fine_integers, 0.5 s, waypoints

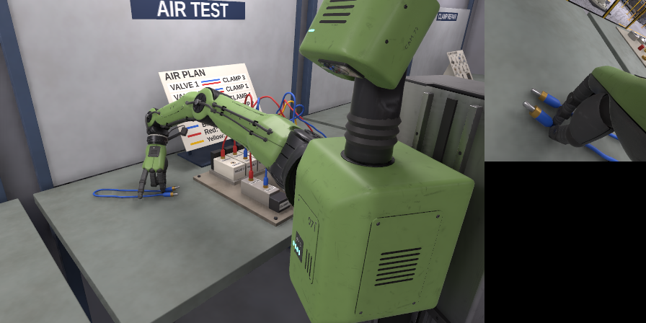R 365 -606 865, 2 -2 -100, 23 97 -1, 0, tips 22 36 125, 24 53 126, 6 33 91, -18 144 97. Base. Camera 301 370 1361, -19 -90 -39, -98 20 0
36468,-60631,86549,3687,31002,-264,0,2216,3643,12521,2415,5267,12624,555,3327,9133,-1760,14448,9741,0,0,0

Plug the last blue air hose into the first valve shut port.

35749,-60710,86611,4683,31377,-66,0,1980,4340,12288,2087,4008,12125,557,3320,9134,-1726,14374,9789,2,0,1
